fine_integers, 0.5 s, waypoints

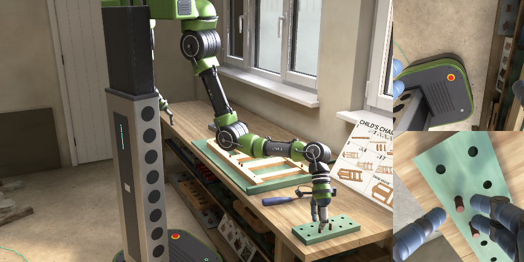R 153 -750 58, 9 3 -100, 65 76 8, 24, tips 0 -21 146, 12 20 147, -12 20 147. L 276 400 115, 0 1 -100, 94 -35 -1, 111, tips 0 65 146, 12 -63 147, -12 -63 147. Base. Camera -853 -1361 774, 59 74 -32, 78 -63 -3
15313,-75012,5762,10617,28814,953,2406,0,-2124,14591,1151,1997,14668,-1152,1988,14686,27585,39958,11481,-25784,-17822,14,11096,0,6491,14565,1152,-6311,14673,-1151,-6320,14675,0,0,0

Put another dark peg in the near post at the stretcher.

15158,-74418,3640,10607,28816,938,2417,0,-2099,14584,1151,2060,14673,-1151,2051,14683,27583,39951,11481,-25787,-17825,23,11098,0,6485,14570,1151,-6331,14699,-1152,-6286,14650,10,-22,5
